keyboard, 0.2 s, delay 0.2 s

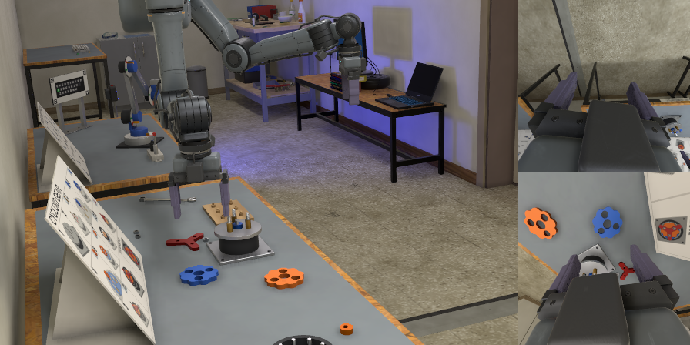R -154 496 1411, 1 100 0, -100 1 5, 94. L 246 399 2061, 0 100 0, 6 0 -100, 94. Base. Camera 1488, -2 28 96, 100 7 0

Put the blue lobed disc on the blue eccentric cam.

R> a1 f36 s3
